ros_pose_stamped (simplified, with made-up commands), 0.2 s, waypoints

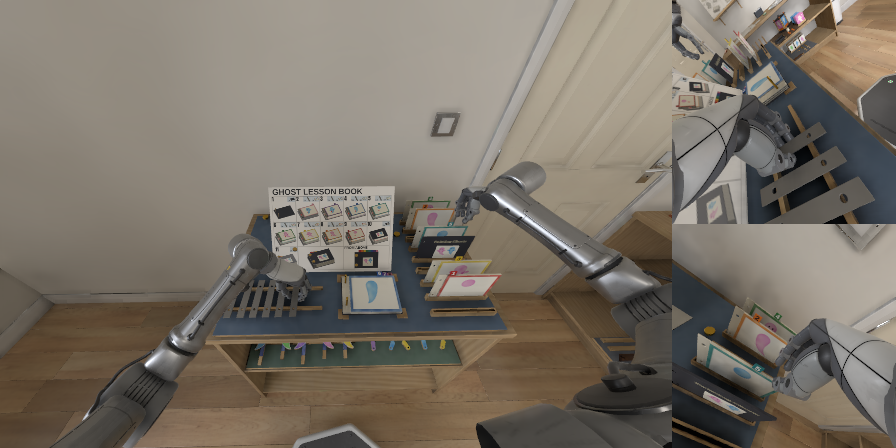R 628 -567 977, 0 0 -100, 98 -19 0, 18, tips 16 33 134, 25 68 135, 6 68 135, -11 68 132. L 538 30 823, 0 0 -100, 19 98 0, 17, tips 16 -33 134, 26 -66 135, 6 -66 135, -11 -43 65. Base. Head -12 41. Camera 137 -20 1469, 73 -15 -67, -20 -98 0
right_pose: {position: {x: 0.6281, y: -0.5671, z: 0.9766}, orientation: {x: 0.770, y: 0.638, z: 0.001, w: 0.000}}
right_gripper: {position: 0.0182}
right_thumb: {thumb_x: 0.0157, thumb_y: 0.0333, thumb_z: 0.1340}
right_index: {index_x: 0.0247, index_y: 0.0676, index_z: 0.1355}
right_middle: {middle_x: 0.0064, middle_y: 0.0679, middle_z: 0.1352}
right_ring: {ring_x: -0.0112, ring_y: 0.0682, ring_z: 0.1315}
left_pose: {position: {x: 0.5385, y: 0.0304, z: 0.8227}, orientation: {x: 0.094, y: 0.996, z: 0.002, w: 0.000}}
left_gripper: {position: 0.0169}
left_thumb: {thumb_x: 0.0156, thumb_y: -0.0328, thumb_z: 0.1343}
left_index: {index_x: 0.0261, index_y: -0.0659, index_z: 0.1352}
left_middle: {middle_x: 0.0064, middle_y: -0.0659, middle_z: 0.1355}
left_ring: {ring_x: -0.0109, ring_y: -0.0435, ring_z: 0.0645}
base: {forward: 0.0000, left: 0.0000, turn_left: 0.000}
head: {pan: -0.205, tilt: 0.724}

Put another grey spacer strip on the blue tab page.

right_pose: {position: {x: 0.6281, y: -0.5672, z: 0.9765}, orientation: {x: 0.770, y: 0.638, z: 0.001, w: 0.000}}
right_gripper: {position: 0.0184}
right_thumb: {thumb_x: 0.0154, thumb_y: 0.0332, thumb_z: 0.1340}
right_index: {index_x: 0.0247, index_y: 0.0678, index_z: 0.1356}
right_middle: {middle_x: 0.0064, middle_y: 0.0678, middle_z: 0.1356}
left_pose: {position: {x: 0.5385, y: 0.0297, z: 0.8278}, orientation: {x: 0.094, y: 0.996, z: 0.002, w: 0.000}}
left_gripper: {position: 0.0022}
left_thumb: {thumb_x: 0.0163, thumb_y: -0.0429, thumb_z: 0.1315}
left_index: {index_x: 0.0251, index_y: -0.0610, index_z: 0.1342}
left_middle: {middle_x: 0.0070, middle_y: -0.0613, middle_z: 0.1336}
left_ring: {ring_x: -0.0109, ring_y: -0.0445, ring_z: 0.0621}
